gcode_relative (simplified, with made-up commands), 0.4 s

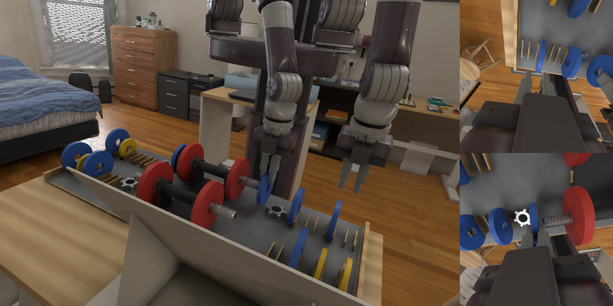R 385 156 115, 3 0 -100, -1 -100 0, 12. L 392 343 165, -15 0 -99, 0 -100 0, 20. Base. Camera 979 330 455, -81 -39 -43, -47 88 9

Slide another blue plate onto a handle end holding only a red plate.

T1 G91 G1 X0.4 Y-10.0 Z-1.2 A0.0 B0.0 C0.0 S0.0
